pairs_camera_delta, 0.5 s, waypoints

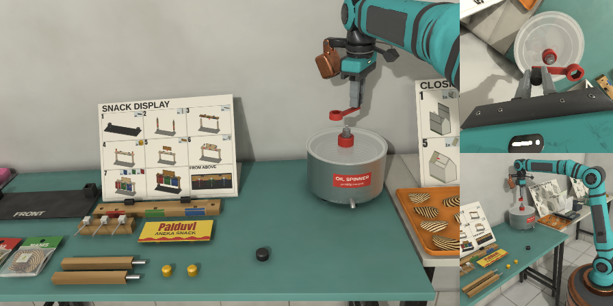R 336 -139 976, 10 87 49, -63 43 -64, 20. Camera 641, -11 -87 -48

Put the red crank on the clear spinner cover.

position x=+38 y=+6 z=+29 rotation rx=+0.2 ry=-0.8 rz=-0.7 grip=-20
